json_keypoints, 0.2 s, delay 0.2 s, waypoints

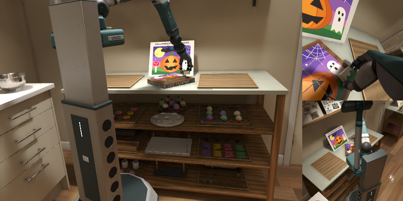R 618 -198 85, -11 7 -99, 92 -38 -13, 39, tips 15 19 124, 21 73 125, 4 73 125. Base. Camera -831 -954 402, 77 56 -31, 57 -82 -6
{"arm": {"points": [631.2, -205.6, 204.4, 590.7, -186.5, 89.2, 644.6, -209.0, 81.6], "thumb": [15.4, 18.9, 124.5], "index": [21.1, 72.7, 124.9], "middle": [4.0, 73.0, 125.3]}, "base": [0.0, 0.0, 0.000]}

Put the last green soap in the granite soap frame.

{"arm": {"points": [636.9, -215.6, 204.2, 604.0, -200.1, 87.8, 644.4, -217.1, 82.5], "thumb": [15.2, 26.5, 123.5], "index": [21.0, 68.5, 124.3], "middle": [4.1, 69.5, 124.4]}}
